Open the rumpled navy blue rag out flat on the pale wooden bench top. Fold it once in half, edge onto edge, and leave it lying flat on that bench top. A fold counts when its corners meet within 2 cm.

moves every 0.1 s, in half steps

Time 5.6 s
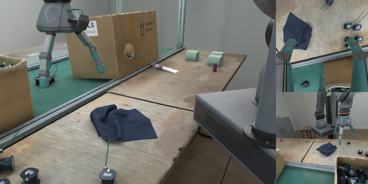C521 R455542393500600500404500473142t500418647i571541647m429541647e527447397

R501498502t500501500i499500500m501500500
R518508512t500512500i490494500m510494500
R543522526501500494500
R567538543501500492500t500510499i491495499m509495499
R582550554502500489500t500507499i491495499m509495499
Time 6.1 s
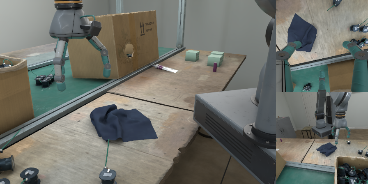C521 R461546396503600501404503472123t500430647i560535647m440535647e529446398

R593560559502500489500t500506500i490494500m510494500
R598566563502500489500t500505500i490494500m510494500
R599572565502500489500t500506500i489494500m511494500
R599576565504500488500t500507500i490494500m510494500
R595578562504500488500t500508500i496497500m504497500
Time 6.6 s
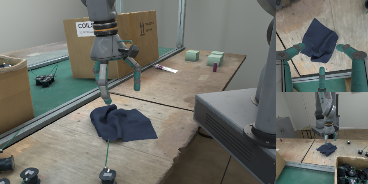C521 R484563411512599502405512472090t500442647i544525647m456525647e531444405

R590578559502500489500t500509500i497498500m503498500
R582574554502500489500t500509500i498499500
R573568549501500492500t500501500i493496499m507496499
R554550535503500493500t500513499i479488496m521488496
R530526518t500507499i492496499m508496499
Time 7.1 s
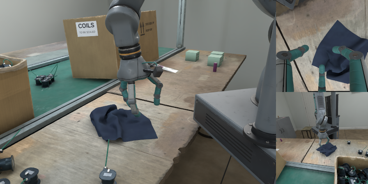C521 R499578422518598503406518473062t500455646i531518645m469518645e528448412

R512508506t500501500i506504501m494504501
hold
Ri509505501
hold
hold
hold
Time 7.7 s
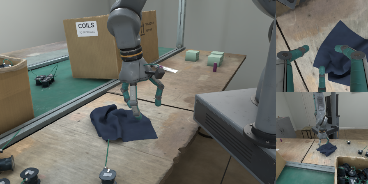C521 R500578422519598504406519473079t500452646i541524646m459524647e527448412

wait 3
R503502500
R503508500
R501512502
R501512502
R501512502
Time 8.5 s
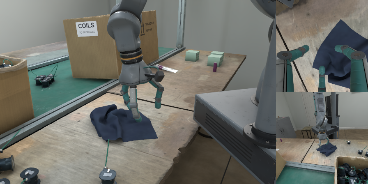C521 R500580422519598504406519473079t500452646i541524646m459524647e526449413

R503512500
R503514500
R500514500
R500512500
R500512500
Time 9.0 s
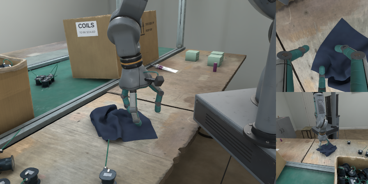C521 R500584422519598504406519473079t500452646i541524646m459524647e524451413

R503512500
R503512500
R503512500
R503498500
R503496500m499501501
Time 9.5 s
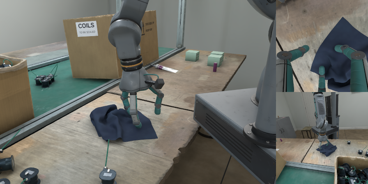C521 R500585422518598504406519473079t500452646i541524646m459523646e523452413

Rm499501501
Rm499501501
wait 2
R559500500
R618502500
R662502501m499500500
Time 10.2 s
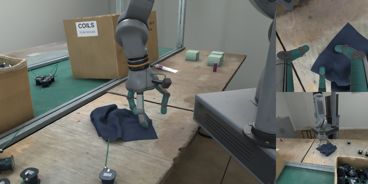C521 R505585422518598504406519473080t500452646i542524646m458525647e526450414

R668502502
R632500500m500498500
R587500498m501497500
R543500499
hold
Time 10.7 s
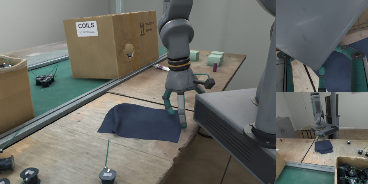C521 R533585422518598504406518473081t500452646i542524646m457524646e532445417

Rm501498500
hold
Rm502499501
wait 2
R489480498498504501500t500512500i490494500m511495500
R472462495500508503500
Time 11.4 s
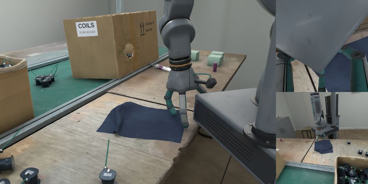C521 R533584422518598504405519473075t500455647i540523647m460522647e533444417

R443462489499516506500t500512500i490494500m511494499
R420476483500524510500t500512500i490494500m511493500
R400490480500528510500t500511500i490494500m510494500
R390494480499530513500t500504499i495497499m505497499
R387496479499530513500t500514495i482490493m518490492
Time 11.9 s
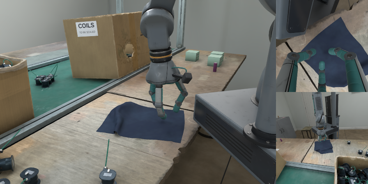C521 R515579419513599501401513490039t500473646i525514646m476514647e534443412

R385496479499530513500t500504499i494497498m506497498
R386498477499530513500t500513495i484491493m516491492
R387498479501528512500t500495503i506504504m493504504
R393498480501526512500t500494503i507504504
R400500480501524512500
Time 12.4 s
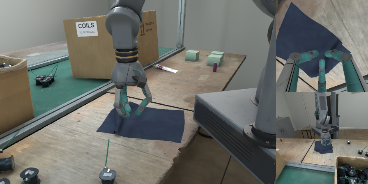C521 R492579414505600500401505510020t500480645i515509644m486508643e527448409

R417516483500518510500
R438532488500512507500
R464530494
R483516497
hold
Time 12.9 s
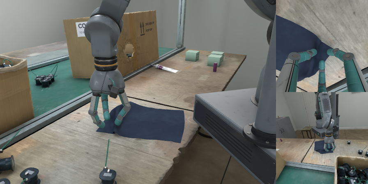C521 R476583411501600500402501521033t500475647i521512647m479512647e519455407

hold
hold
Rt500505500i496498500m504498500
R498500501t500508497i490495496m510494496
R495504503t500504500i497498500m504498500
R492508503t500509497i489493495m511493495
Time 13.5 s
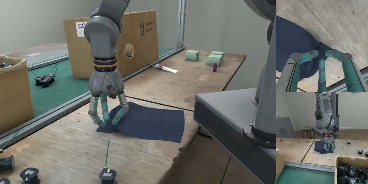C521 R476584411500600500402500521021t500481645i516509645m484509645e519455407

R495510503t500517492i480488488m520488488
R497510502t500498501i503502502m497502502
R498512501t500491504
R500512500
R502512499i505503502m495503502
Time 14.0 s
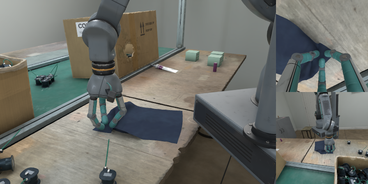C521 R475586412500600500402500521018t500483645i515509646m486508646e517457407

R503498500t500496502
Rt500495502i504502501m496502501
Rt500495502m496503501
R503500500t500495502i503501501m496502501
Ri502501501
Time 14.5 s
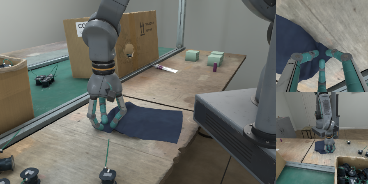C521 R475586412500600500402500521024t500481646i518510646m482510646e517457407

Rt500495502m498501501
hold
Ri501501501m499501501
hold
R494500499500502500500m500500501
R468500493500504500500
R445500480500506500500i500501500
R436502455498510501500i499500500m500501500
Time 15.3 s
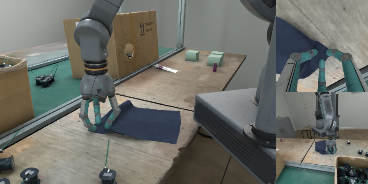C521 R469586410501600500403501523028t500477648i518511647m482510648e516459407

R440502429498512501500m501500499
R449500411500514503500t500501500i499499499
R458500405501514502500
R467500408501514502500
R476500421500510500500t500501500
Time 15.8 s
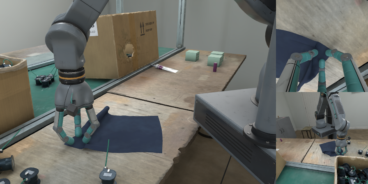C521 R458586391500600500406500533025t500479647i517510646m483510647e511464396

R486500449498506501500
hold
hold
hold
Rt500500499
R502492503t500491499i507504500m493504500
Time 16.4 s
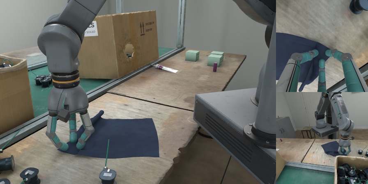C521 R457586386500600500406500534024t500480647i517510646m483510647e511465392

R503472508500498500500t500488499i508505500m492505500
R507452520500496500500t500490500
R513446540500494500500t500498500m497502500
R523456560500492500500
R531468576500490500500
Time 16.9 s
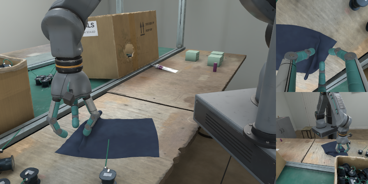C521 R458579391500600500405500532043t500470646i525515646m475515647e515460396

R536480582500490500500
R537490584500490500500
R535496581500492500500
R531500576502492499500
R526502565
